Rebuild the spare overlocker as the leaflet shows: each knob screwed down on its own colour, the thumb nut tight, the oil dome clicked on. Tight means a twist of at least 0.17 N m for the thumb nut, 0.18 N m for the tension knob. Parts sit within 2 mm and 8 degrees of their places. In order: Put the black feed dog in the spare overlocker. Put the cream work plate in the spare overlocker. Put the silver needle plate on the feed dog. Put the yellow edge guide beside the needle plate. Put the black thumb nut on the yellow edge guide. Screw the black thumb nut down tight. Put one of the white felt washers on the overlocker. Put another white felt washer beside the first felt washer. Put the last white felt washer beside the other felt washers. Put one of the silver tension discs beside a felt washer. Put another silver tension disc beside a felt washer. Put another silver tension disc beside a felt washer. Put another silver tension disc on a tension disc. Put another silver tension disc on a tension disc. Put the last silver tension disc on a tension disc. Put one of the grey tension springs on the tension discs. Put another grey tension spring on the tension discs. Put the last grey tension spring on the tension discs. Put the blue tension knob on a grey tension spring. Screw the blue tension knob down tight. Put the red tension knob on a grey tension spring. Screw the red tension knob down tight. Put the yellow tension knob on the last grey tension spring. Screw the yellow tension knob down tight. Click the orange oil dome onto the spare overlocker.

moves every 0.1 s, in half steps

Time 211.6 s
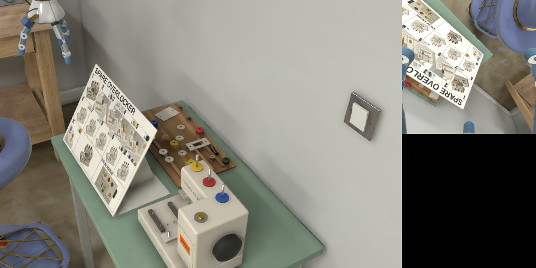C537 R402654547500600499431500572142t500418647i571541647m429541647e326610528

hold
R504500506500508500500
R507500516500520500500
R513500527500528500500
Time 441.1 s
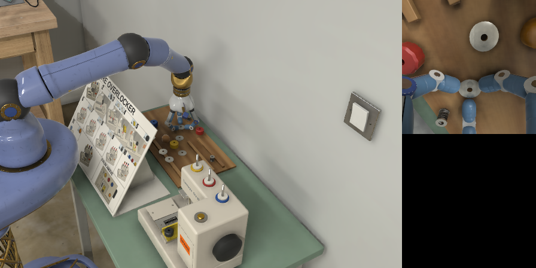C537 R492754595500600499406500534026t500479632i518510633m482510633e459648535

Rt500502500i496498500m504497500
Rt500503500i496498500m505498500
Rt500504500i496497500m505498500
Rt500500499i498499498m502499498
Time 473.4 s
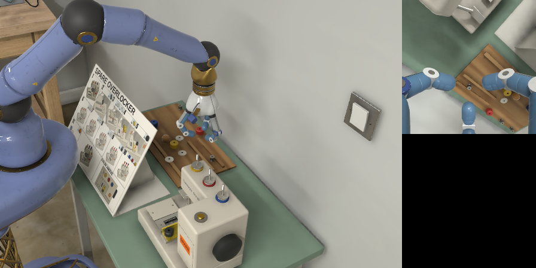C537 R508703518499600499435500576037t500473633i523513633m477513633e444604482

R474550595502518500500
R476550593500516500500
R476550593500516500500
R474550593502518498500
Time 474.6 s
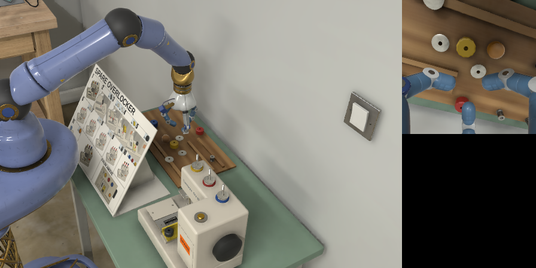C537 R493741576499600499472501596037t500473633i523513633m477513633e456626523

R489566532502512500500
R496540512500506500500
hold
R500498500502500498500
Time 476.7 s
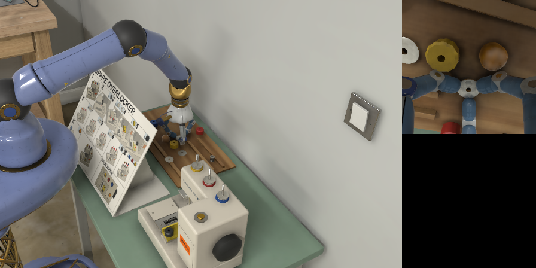C537 R491754579499600500476500597022t500480633i516509633m484509633e458636530

Rt500504500i496498500m504497500
Rt500500499i498499499m502499499
Rt500502497i496497496m505498496
Rt500504496i493496494m507496494
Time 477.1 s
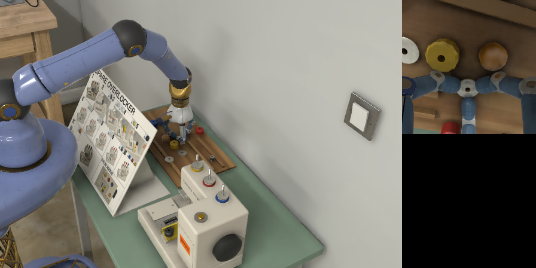C537 R491754579499600500476500597021t500480632i515508633m484509633e458636530

Rt500505497m508496495
hold
hold
R500492500i493496495
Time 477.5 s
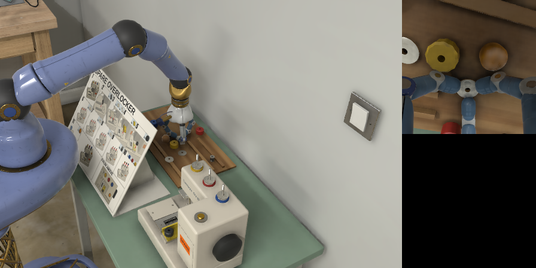C537 R491754579499600500476500597021t500480632i515509633m484509633e458636530

R500486498
R498478498
R498474500
R500474500
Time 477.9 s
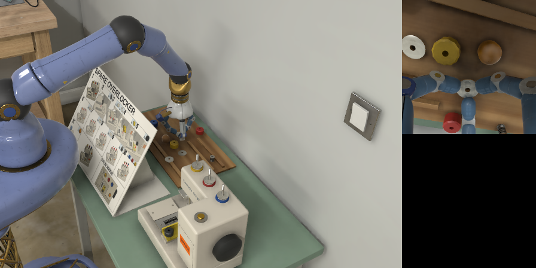C537 R491749579500600500476500597021t500480632i515509633m484509633e457633529

R502480500
R502488500
hold
hold
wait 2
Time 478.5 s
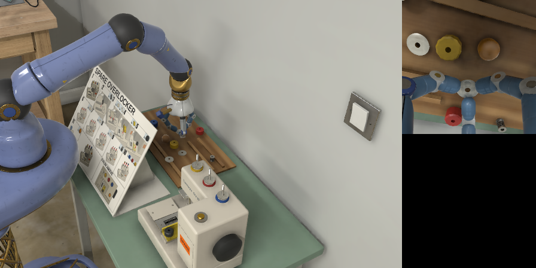C537 R491747579499600500476500597021t500480632i515509633m484509633e457631529

R503478472
R510456444
R515444427500502500500
R515440421
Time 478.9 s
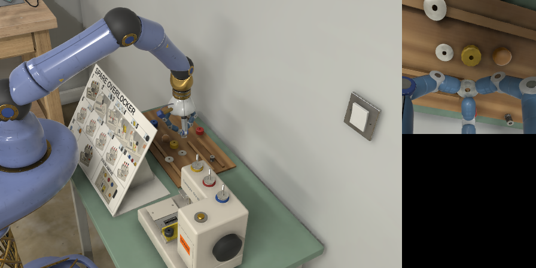C537 R493739569500600500477500597021t500480632i515509633m484509633e456623521

R513438416
R511438414498502502500
R511438414
R513440416500502502500
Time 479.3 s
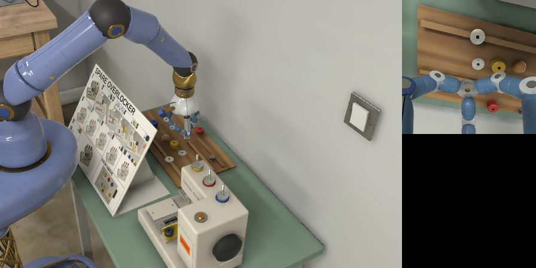C537 R496726550500600500478500598021t500480632i515509632m484509633e451611507

R515438415
R515436413
R513438414498502502500
R511442418i494495496m508496494e468470449
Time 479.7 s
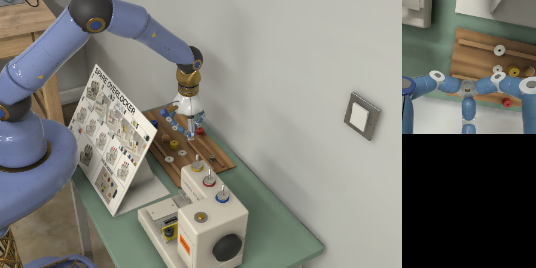C537 R499712531499600500479500598021t500480632i515509632m484509633e444602494

R511442418500502500500
R513442416500502500500
R511444416
R509444418498502502500
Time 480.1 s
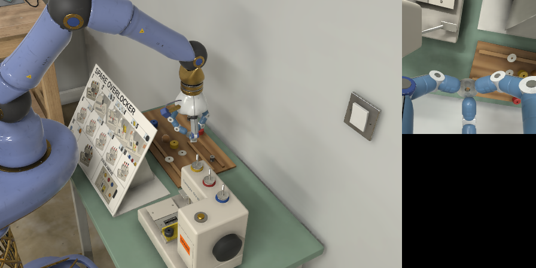C537 R501699513500600500480500598021t500480633i516508633m485509632e436597485

R509448416
R513454414500502500500
R517464413500502500500
R517474415498502500500
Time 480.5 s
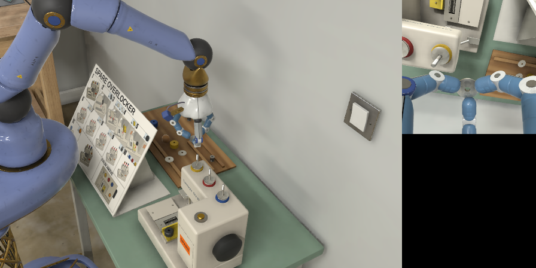C537 R503689494500600500481500598021t500480633i516508633m485509632e431594479

R510500436
R505522466500502502500
R502518488
Ri492496495m506495496
